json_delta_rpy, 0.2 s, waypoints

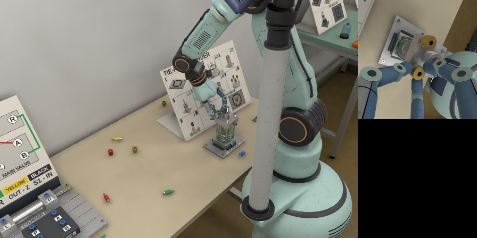R 317 12 165, -28 -39 -88, -94 -5 32, 18, tips 0 -17 146, 15 9 146, -14 8 146. Base. Camera -421 741 916, 64 -47 -61, -60 -80 0

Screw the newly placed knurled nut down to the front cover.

{"arm": {"position": {"x": 0.0, "y": 0.1, "z": -0.8}, "rotation": {"roll": -2.6, "pitch": -4.2, "yaw": -9.9}, "grip": 0.02, "thumb": {"thumb_x": 0.0, "thumb_y": 2.5, "thumb_z": -1.3}, "index": {"index_x": -4.7, "index_y": -2.7, "index_z": -2.3}, "middle": {"middle_x": 2.6, "middle_y": -1.7, "middle_z": -0.5}}}
